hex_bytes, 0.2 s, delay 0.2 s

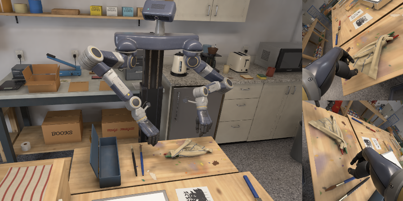R 35 699 917, 0 100 0, 83 0 -55, 3, tips 15 34 124, 16 60 125, 7 44 74, -10 40 66, -21 39 60. L 309 693 1019, -7 100 -1, -24 -1 97, 12, tips 15 -28 124, 15 -65 125, 6 -44 74, -10 -40 66, -22 -39 59. Base. Camera 777, 2 44 90, 100 -5 0

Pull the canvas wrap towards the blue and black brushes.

800800800800800800F6F8008008008008008008008008008008008008008008006FD6AA756809797831D16800800800800800800800800800800800800800800800800800800
